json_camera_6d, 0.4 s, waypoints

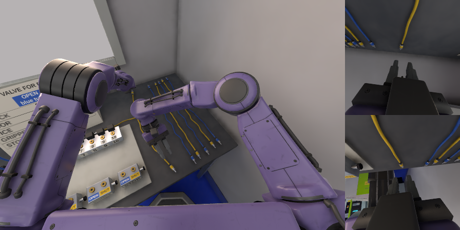R -30 165 552, 42 88 24, 80 -48 36, 24. L -270 -170 779, -21 -8 97, -95 25 -19, 24. Base. Camera 1486, 0 -60 -80
{"right": {"position": [-0.030, 0.165, 0.552], "rotation": [-0.426, -0.039, 0.904, 0.802, -0.479, 0.357], "gripper": 0.024}, "left": {"position": [-0.270, -0.170, 0.779], "rotation": [0.225, 0.966, 0.130, -0.951, 0.247, -0.186], "gripper": 0.024}, "base": [0.000, 0.000, 0.000]}

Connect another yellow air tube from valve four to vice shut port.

{"right": {"position": [-0.028, 0.191, 0.579], "rotation": [-0.425, -0.031, 0.905, 0.798, -0.485, 0.358], "gripper": 0.024}, "left": {"position": [-0.266, -0.144, 0.828], "rotation": [0.194, 0.968, 0.162, -0.962, 0.220, -0.162], "gripper": 0.024}, "base": [0.000, 0.000, 0.000]}
